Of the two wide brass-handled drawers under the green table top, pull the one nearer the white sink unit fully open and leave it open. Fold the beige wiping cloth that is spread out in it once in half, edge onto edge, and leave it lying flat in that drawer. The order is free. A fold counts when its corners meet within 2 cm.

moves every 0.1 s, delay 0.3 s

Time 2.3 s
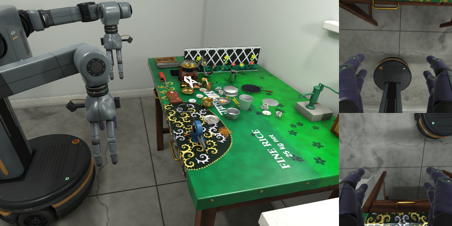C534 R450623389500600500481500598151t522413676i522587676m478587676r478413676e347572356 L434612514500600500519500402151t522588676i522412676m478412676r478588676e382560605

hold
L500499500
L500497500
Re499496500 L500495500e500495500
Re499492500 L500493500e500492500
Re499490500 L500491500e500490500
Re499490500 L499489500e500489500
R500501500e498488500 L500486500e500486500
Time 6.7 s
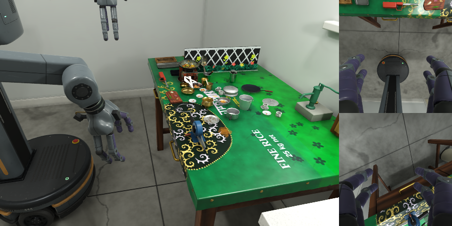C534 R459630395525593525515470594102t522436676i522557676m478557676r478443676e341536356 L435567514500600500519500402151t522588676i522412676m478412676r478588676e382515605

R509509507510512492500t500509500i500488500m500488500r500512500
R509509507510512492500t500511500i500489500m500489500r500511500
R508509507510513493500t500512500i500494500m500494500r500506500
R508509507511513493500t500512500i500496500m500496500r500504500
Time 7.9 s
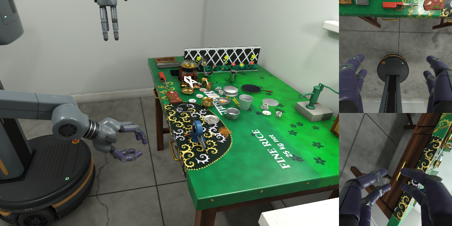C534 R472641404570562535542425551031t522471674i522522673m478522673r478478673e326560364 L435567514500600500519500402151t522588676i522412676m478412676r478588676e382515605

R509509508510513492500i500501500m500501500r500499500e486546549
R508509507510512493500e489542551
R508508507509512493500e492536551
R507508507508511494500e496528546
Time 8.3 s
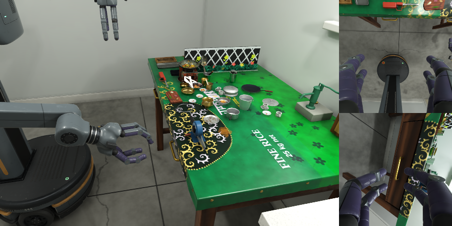C534 R477645407582549529541414530044t522468676i522532676m478532676r478468676e319581380 L435567514500600500519500402151t522588676i522412676m478412676r478588676e382515605

R506506506506508496500e498521538
R503503503503505498500e499512523
R500501501501502499500
R500500500
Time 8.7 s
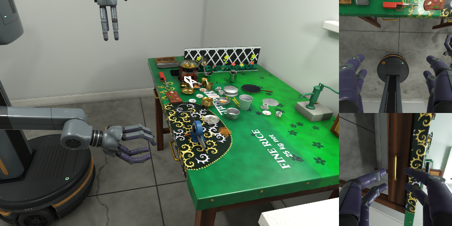C534 R481648410591537520535407511045t522468676i522532676m478532676r478468676e316596400 L435567514500600500519500402151t522588676i522412676m478412676r478588676e382515605

hold
R502501500
R511505502500500498500t500505498i500492498m500492498r500508498
R521510505501500495500t500503500i500497500m500497500r500503500
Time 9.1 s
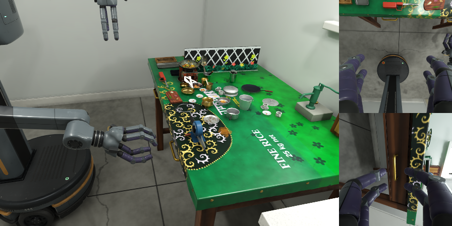C534 R482649411592534517534406506045t522468676i522532676m478532676r478468676e316599405 L435567514500600500519500402151t522588676i522412676m478412676r478588676e382515605

R530515507502500494500t500504501i500496501m500496501r500504501
R534517508501500494500t500503501i500497501m500497501r500503501
R532513506500500496500t500505500i500496500m500496500r500504500
R526509505500500498500t500510497i500486496m500486496r500514496
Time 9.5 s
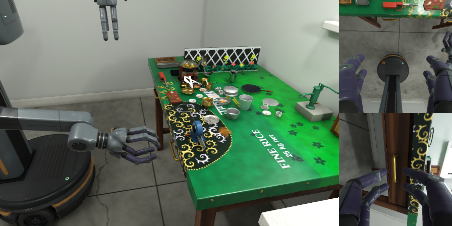C534 R486651412594531518530405506037t522471675i522528675m478528675r478473675e321599404 L434567514500600500519500402151t522588676i522412676m478412676r478588676e382515605

R520505504t500502500i500498500m500498500r500502500
R515503503
R508501502
R502501501
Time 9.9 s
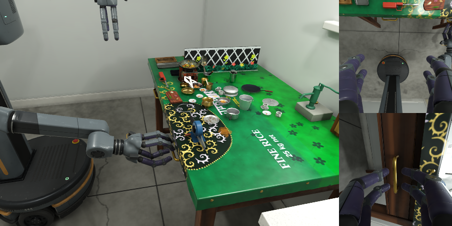C534 R500657414595524518523403505025t522478675i522522675m478522675r478478675e337598403 L435567514500600500519500402151t522588676i522412676m478412676r478588676e382515605

hold
Rt500504500i500496500m500496500r500504500
Rt500505500i500495500m500495500r500505500
Rt500505500i500495500m500495500r500505500
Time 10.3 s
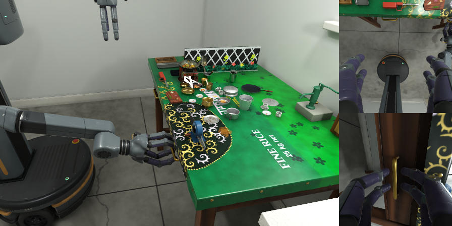C534 R504658415595524518524403505027t522477676i522523676m478523676r478477676e342598403 L435567514500600500519500402151t522588676i522412676m478412676r478588676e382515605

Rt500505500i500495500m500495500r500505500
Rt500505500i500495500m500495500r500505500
Rt500505500i500495500m500495500r500505500
Rt500505500i500495500m500495500r500505500
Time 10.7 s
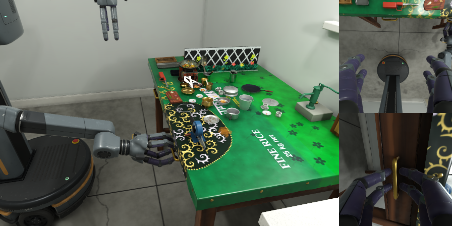C534 R504658415595524518524403505018t522482676i522519676m478519676r478481676e342598403 L435567514500600500519500402151t522588676i522412676m478412676r478588676e382515605

Rt500505500i500495500m500495500r500505500
Rt500505500i500495500m500495500r500505500
Rt500500499i500495500m500495500r500505500
Rt500506497i500492496m500492496r500508496
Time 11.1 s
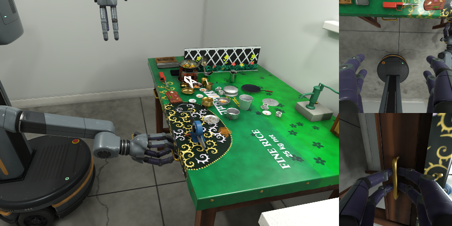C534 R504658415595524518524403505004t522489676i522512676m478512676r478488676e342598403 L435567514500600500519500402151t522588676i522412676m478412676r478588676e382515605

Rt500518490i500476486m500476486r500525486
Rt500529483i500463475m500462474r500538474
Rt500530481i500461472m500464474r500538473
Rm500461473r500541471
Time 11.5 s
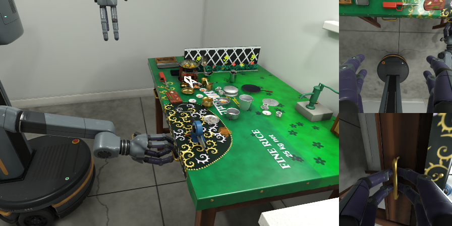C534 R504658415595524518524403505000t522491675i522506675m478507675r478492675e342598403 L435567514500600500519500402151t522588676i522412676m478412676r478588676e382515605

Ri500462473
hold
hold
R491499498
R482499496
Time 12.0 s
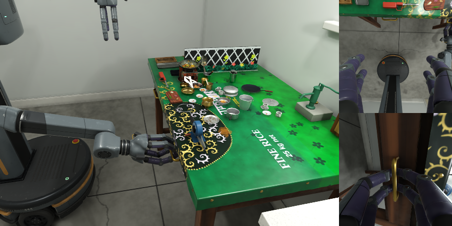C534 R504658415595524518524403505000t522493674i522505673m478505673r478493674e342598404 L435567514500600500519500402151t522588676i522412676m478412676r478588676e382515605

R471499494500499501500
R461499492500499503500
R453498491499500506500
R448498490498500508500
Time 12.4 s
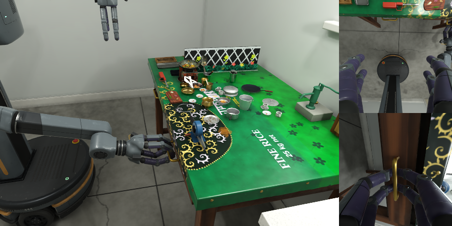C534 R500658414595525518524403505000t522493674i522505673m478505673r478493674e339599403 L435567514500600500519500402151t522588676i522412676m478412676r478588676e382515605

R447498489498500509500
R447498489499500510500e452491502
R448498489498500510500
R448498490498500509500
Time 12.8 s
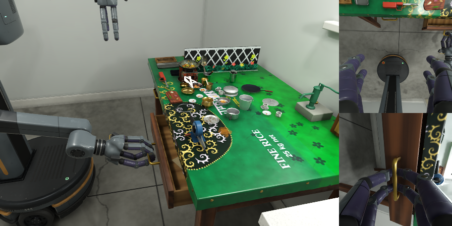C534 R479658410592535518534406507000t522493674i522505673m478505673r478493674e319598402 L435567514500600500519500402151t522588676i522412676m478412676r478588676e382515605

R450498490499500509500
R453498490499500509500
R460498492499499506500
R468498494499499503500
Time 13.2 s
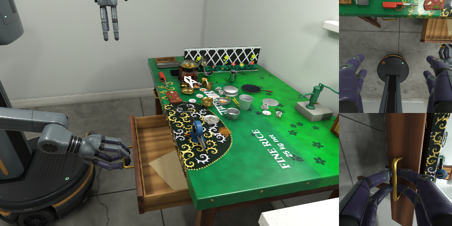C534 R456658406586549516548413509000t522493675i522505673m478505673r478493674e299593404 L435567514500600500519500402151t522588676i522412676m478412676r478588676e382515605

R476498495500500502500
R481498496
R487499498
R492498499
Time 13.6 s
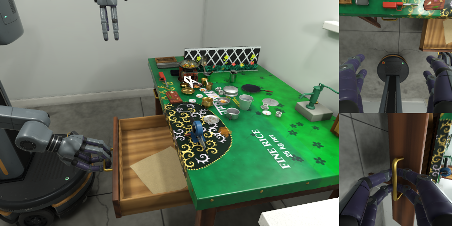C534 R440658403582556515555417511000t522493675i522505673m478505673r478493674e286584401 L435567514500600500519500402151t522588676i522412676m478412676r478588676e382515605

R494498499r500537473
hold
hold
R499499500500500500500m500463473r500538472
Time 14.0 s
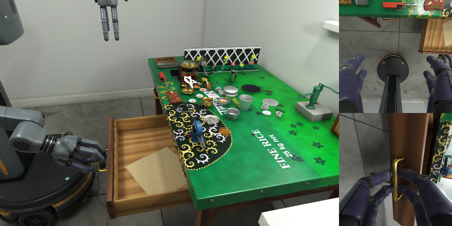C534 R436659402581556516555417511000t522493674i522505673m478503673r478496673e282581400 L435567514500600500519500402151t522588676i522412676m478412676r478588676e382515605

Ri500461472
Rm500461472
R498499500
hold
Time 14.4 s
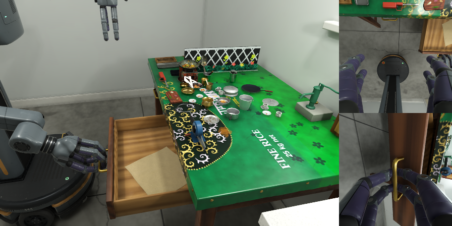C534 R436659402581556517555417511000t522493674i522505673m478505674r478494675e283580399 L435567514500600500519500402151t522588676i522412676m478412676r478588676e382515605

Rt500521488i500472483m500474484r500526483
Rt500504498i500495498m500495498r500506497
Rt500492501i500509502m500511502r500490502
Rt500483501i500519503m500523503r500478503
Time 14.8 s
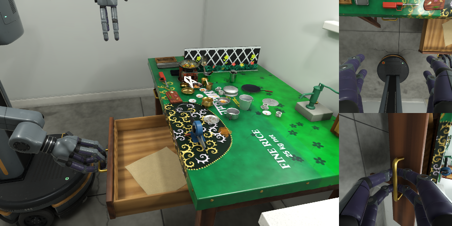C534 R436659402581556516555417511000t522493674i522505673m478503673r478496674e283580399 L435567514500600500519500402151t522588676i522412676m478412676r478588676e382515605

Rt500483501i500520502m500529502r500472502
Rm500517501r500483501
Rt500497500m500505500r500495500
Ri500502500m500498500r500502500
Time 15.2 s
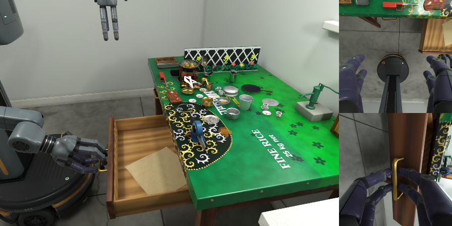C534 R436658402581556516555417511017t522480675i522516676m478517675r478483676e283580399 L434567514500600500519500402151t522588676i522412676m478412676r478588676e382515605

Rm500497501r500503500
hold
Ri500499500
Rt500501500m500499500r500501500
